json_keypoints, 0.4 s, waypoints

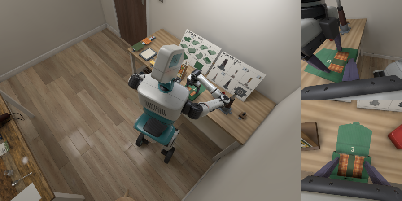R 441 -122 52, 14 -4 -99, -29 -96 0, 104. L 360 -90 58, 8 -77 -64, -100 -9 -1, 0. Base. Camera -552 -260 1365, 44 27 -85, 51 -86 -1
{"right": {"points": [424.6, -117.7, 170.8, 458.8, -62.9, 52.2, 423.0, -181.4, 51.8]}, "left": {"points": [350.9, 2.4, 134.2, 350.1, -90.6, 57.8, 370.0, -88.8, 58.0]}, "base": [0.0, 0.0, 0.000]}

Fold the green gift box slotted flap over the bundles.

{"right": {"points": [477.6, -132.2, 195.6, 506.5, -94.2, 77.0, 481.3, -178.3, 76.5]}, "left": {"points": [351.5, 3.0, 132.3, 348.9, -89.6, 55.4, 368.8, -88.0, 55.4]}, "base": [0.2, -0.1, 0.001]}
